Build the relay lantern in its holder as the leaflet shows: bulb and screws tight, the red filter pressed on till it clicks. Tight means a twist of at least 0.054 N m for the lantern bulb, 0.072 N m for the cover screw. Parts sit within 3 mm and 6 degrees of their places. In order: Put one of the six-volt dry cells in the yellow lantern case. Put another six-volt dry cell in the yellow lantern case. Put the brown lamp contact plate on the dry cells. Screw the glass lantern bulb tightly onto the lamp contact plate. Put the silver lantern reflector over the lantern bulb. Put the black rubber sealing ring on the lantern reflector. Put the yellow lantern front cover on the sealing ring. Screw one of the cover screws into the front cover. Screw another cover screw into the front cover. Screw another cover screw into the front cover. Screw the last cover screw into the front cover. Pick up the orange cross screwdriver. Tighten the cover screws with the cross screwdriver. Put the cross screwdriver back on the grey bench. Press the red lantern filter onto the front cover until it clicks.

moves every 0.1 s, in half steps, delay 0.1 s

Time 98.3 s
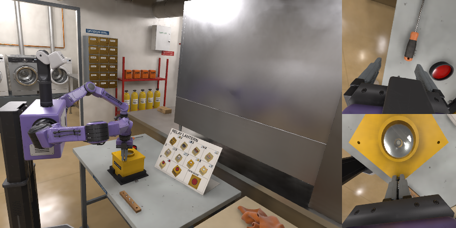C516 R440668557500600500600500508008e425593476 L407684712500600500568500427094e347586673

R500512498
R500508498
hold
R500500500
hold
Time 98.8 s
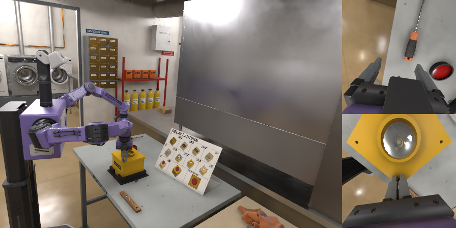C516 R439669557500600500600500508008e425594476 L407684712500600500568500427094e347586673

hold
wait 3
R500500500500544500500
R500500500500588500500
R500500500500620500500e493466512
R500500500500628500500
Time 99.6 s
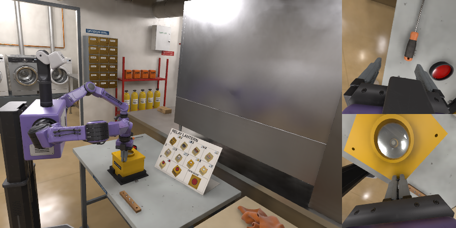C516 R439669557500600500599500485008e425592477 L407684712500600500568500427094e347586673

R500500500500628500500
R500500500500628500500e491464516
R500500500500628500500
R500500500500630500500
R500500500498630500500e487460523
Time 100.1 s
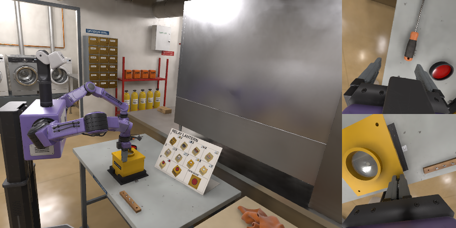C516 R440669556500600500542500409008e423584480 L407684712500600500568500427094e347586673

R500500500498628500500
R500500500498628500500
R500500500500628500500
R500500502500630500500e478458531
R500500502500628500500
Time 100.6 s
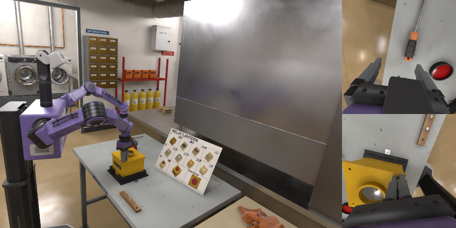C516 R440669556500600500446500416008e419574486 L407684712500600500568500427094e347586673

R500500502500628500500
R500500502500628500500
R502500502498628500500e470460545
R502500502498628500500
R502500502500628500500
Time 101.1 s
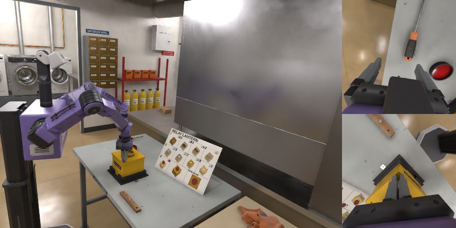C516 R439670556500600500400500500008e413564494 L407684712500600500568500427094e347586673

R502500502500630498500
R502500502500630498500e463470550
R502500502500628500500
R502500502500628500500
R502500502500628500500
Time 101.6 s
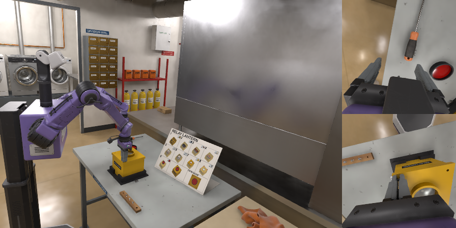C516 R439670556500600500446500584008e405557505 L407684712500600500568500427094e347586673

R502500502498628498500
R502500502498628498500
R502500502500628498500
R502500502500628500500
R502498502500628500500e472498537
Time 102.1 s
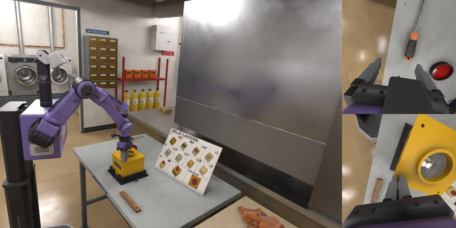C516 R439670556500600500542501591008e396554518 L407684712500600500568500427094e347586673

R502498502500628500500e483500521
R502500502500628498500e494500508
R502500502500628498500e489500513
R502500502500628500500
R502500502500620500500e481502523
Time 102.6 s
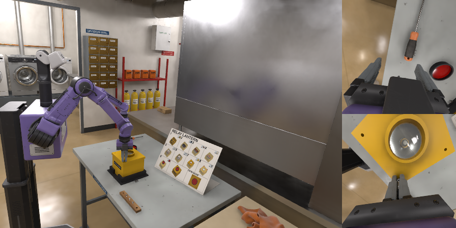C516 R439670556500600500599500514008e392554524 L407684712500600500568500427094e347586673

R502500502500584500500
hold
R502498502500512500500
hold
hold
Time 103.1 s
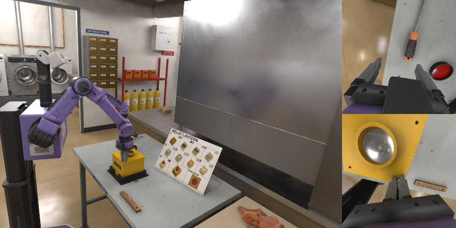C516 R439670556499600500591500458008e390554527 L407684712500600500568500427094e347586673

R500500500
hold
hold
hold
hold
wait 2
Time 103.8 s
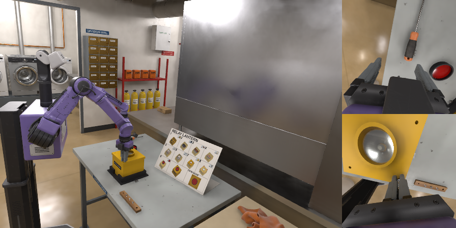C516 R439670556499600500591500458008e389554527 L407684712500600500568500427094e347586673

hold
R500500500500500500515
R502500500500498500509
R502500502500486500500
R500500500500448500500
R500500500500408500500
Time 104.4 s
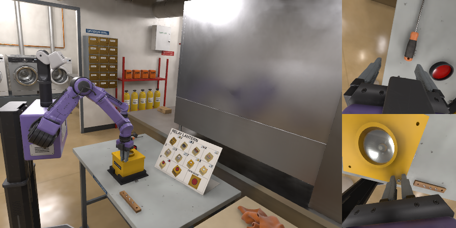C516 R440670557499600500593500463017e390554527 L407684712500600500568500427094e347586673

R498500500502380500500
R500500500502370500500
R500500500500368500500e541502444
R500498498500368500500
R500498498500370500500
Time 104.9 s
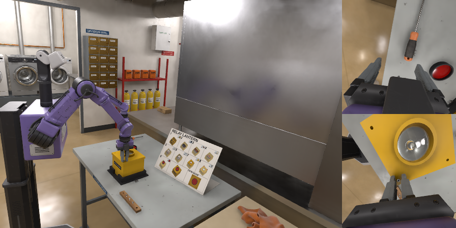C516 R440670557500600500585500552017e397554518 L407684712500600500568500427094e347586673

R500500498500370500500
R500500500500368500500e541520444
R500500500500368500500
R500500500500368500500
R500500500500370500500e541532444
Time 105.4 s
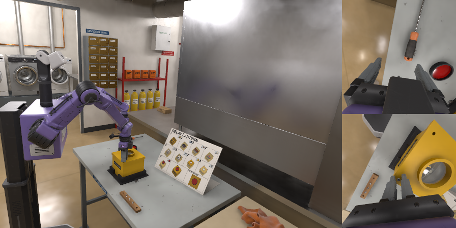C516 R440670557500600500500500600017e406558505 L407684712500600500568500427094e347586673

R498500500500370500500
R500500500502370500500
R500500498500368500500
R500500498500368500500e534544454
R500500500500368500500
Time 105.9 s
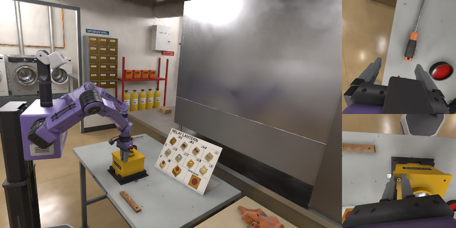C516 R440669556500600500415500552017e414565494 L407684712500600500568500427094e347586673

R500502500500370500500
R500502500500368500500e524546465
R500500500500368500500
R500500500500368500500e522550467
R500500498500370500500
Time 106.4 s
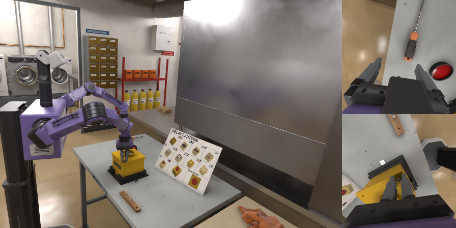C516 R440670557500600500411500454017e420575485 L407684712500600500568500427094e347586673

R500500498502370500500
R500500500502368500500e513544477
R500500500502368500500
R500500500500368500500
R500500500500368500500e511542487
